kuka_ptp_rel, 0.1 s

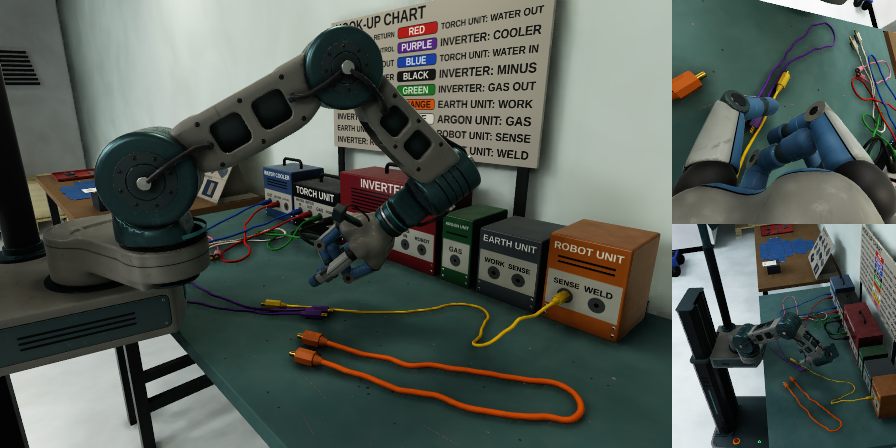R joints 61 -44 55 89 -67 67 -5, 409 -54 77, -53 54 -65, 70 71 1, 26, tips 0 -22 157, -13 0 129, 0 22 157, 23 0 97. Torso joints 593. Base. Camera 88 -726 391, 45 85 -28, 88 -47 -2

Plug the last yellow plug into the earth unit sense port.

PTP_REL {A1 -0.10, A2 -0.98, A3 0.92, A4 -0.25, A5 0.70, A6 0.11, A7 -1.04}
GRIP(25.8)
